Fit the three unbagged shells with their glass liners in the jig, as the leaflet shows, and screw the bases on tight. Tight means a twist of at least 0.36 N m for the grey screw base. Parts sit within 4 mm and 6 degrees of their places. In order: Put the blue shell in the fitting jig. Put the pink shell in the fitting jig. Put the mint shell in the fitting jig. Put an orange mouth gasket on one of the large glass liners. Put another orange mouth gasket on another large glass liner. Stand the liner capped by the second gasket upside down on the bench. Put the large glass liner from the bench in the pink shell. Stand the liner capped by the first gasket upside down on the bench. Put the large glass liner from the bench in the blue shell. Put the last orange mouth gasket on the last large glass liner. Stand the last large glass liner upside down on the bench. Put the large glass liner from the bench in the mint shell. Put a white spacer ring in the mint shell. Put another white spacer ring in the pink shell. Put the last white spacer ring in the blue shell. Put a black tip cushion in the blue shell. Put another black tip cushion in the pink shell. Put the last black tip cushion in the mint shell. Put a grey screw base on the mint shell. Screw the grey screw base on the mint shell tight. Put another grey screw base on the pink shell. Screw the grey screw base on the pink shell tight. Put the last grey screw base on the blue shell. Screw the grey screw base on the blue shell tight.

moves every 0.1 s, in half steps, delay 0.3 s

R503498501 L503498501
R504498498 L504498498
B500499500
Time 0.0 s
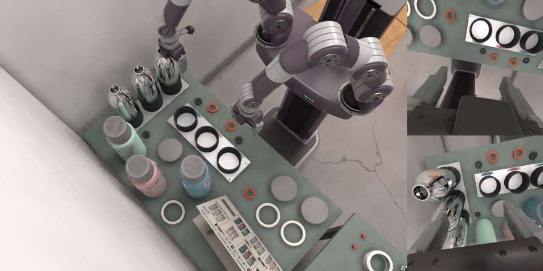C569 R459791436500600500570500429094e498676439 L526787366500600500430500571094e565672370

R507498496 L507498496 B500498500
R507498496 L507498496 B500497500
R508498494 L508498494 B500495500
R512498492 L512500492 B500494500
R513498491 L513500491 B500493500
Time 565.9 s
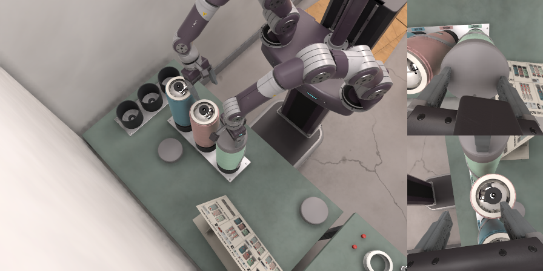C569 R490784399529591470428500430084e515680434 L513797359500600500550500413083e565695370

hold
hold
hold
L504522500
hold
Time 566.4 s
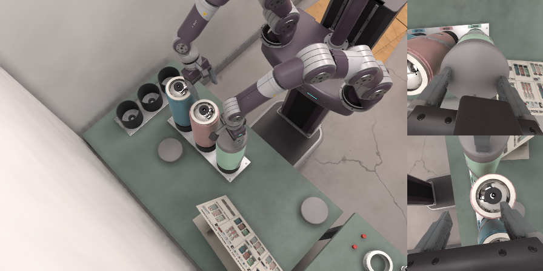C569 R490784400529591470428500430084e515680434 L513797359500600500548500412083e565695370

hold
L504514500
L504506500
L504498498
L504492498
L504488500
L504490503500498500500
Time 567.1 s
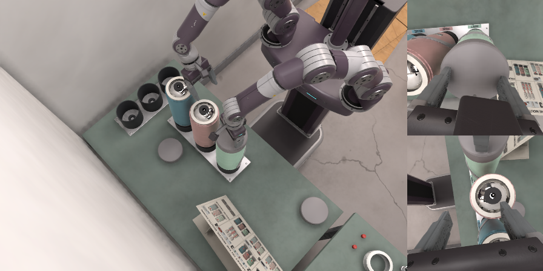C569 R490784399529591470428500430084e515680434 L513797359500600500548500412083e565695370

L503494501500480500500
L502498499501458502500
L502498499501432502500
L502498499500410500500
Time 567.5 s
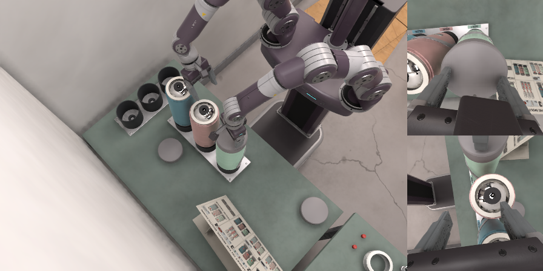C569 R490784399529591470428500430084e516680434 L513795359500600500548500412083e566694371

L503498501500402500500
L504498500500402500500
L504498500500400500500
L503500501500400500500
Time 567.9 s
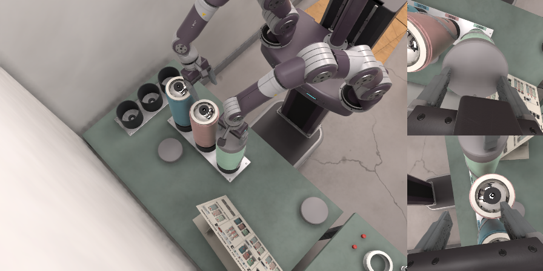C569 R490784399530591470428500430084e516680434 L513795358500600500583500444083e566694370

L503500501500400500500
L503500501500400500500
L504498500500400500500
L504498500502400499500
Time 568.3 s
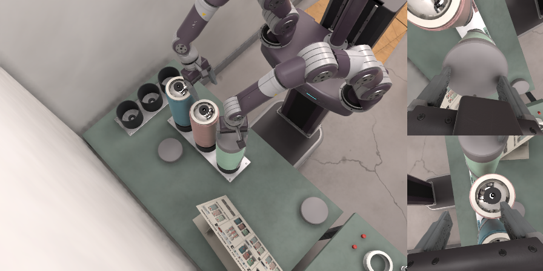C569 R490784399530591470428500430084e516680434 L513795358500600500599500515083e566693371

L502498499502400499500
L502500499500404500500
L503498501500422500500
L503498501500444500500
